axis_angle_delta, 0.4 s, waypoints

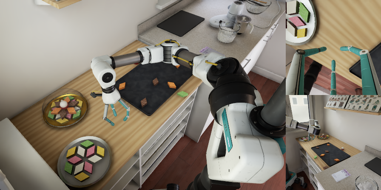R 441 -264 81, -11 7 -99, -47 -88 -1, 56, tips 0 -35 199, 30 17 199, -29 17 199. Base. Camera 243 302 915, 8 -66 -74, -99 -12 0

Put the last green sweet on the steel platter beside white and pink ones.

position: -6.3 -5.1 -0.1; rotation: -0.16 0.03 -0.99 30.2; gripper: 5.6; thumb: 0.0 0.1 -0.1; index: 0.0 0.0 0.0; middle: 0.0 0.0 0.0
base: 0.0 0.0 0.0
